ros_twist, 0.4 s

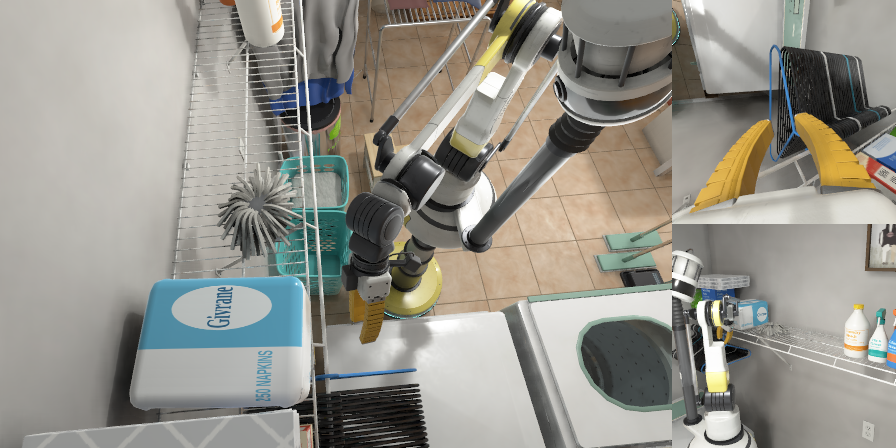R 367 454 1592, 10 54 -84, -24 83 51, 34. Camera 415 554 2339, -2 -41 -91, -100 9 -2

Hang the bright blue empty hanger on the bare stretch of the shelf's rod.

twist: {linear: {x: -0.006, y: 0.036, z: -0.030}, angular: {x: 0.05, y: -0.02, z: 0.02}}
gripper: {position: 0.033}
